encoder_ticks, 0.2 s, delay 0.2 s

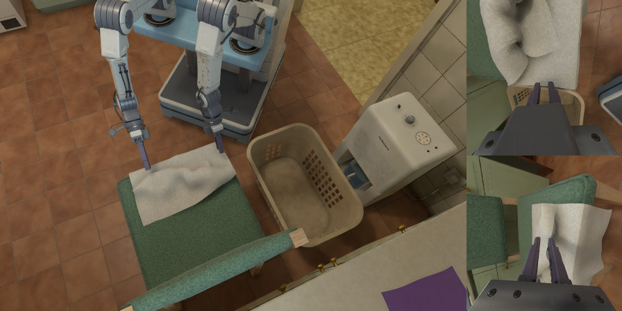R joints -9 59 107 -38 -44 -79, 834 11 554, 63 53 -57, -44 -36 -82, 16. L joints -4 42 131 -111 18 70, 655 228 538, 25 28 -93, -66 -66 -37, 16. Torso joints 429. Camera 1167 431 1606, -42 -12 -90, -36 93 4
1942,2725,3260,1620,1549,1148,16,1997,2528,3541,782,2258,2845,16,429

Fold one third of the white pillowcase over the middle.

1934,2719,3229,1629,1625,1174,16,2048,2525,3465,1410,2158,2163,16,429
